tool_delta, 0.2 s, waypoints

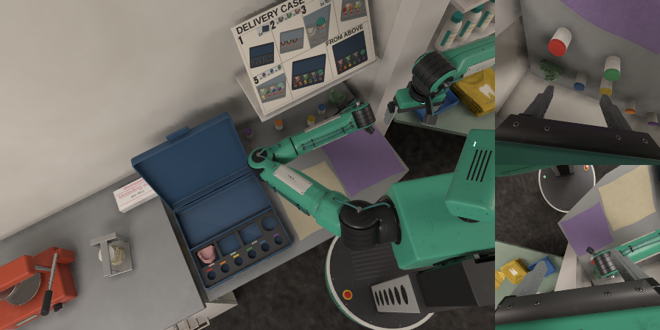R 334 945 509, 0 100 0, -99 0 -15, 110. L 181 1259 717, -29 78 55, -79 14 -60, 80. Base. Camera 1365, -13 92 37, 99 14 0

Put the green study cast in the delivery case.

R500500500500500500500 L486440556503495503500 B500500500
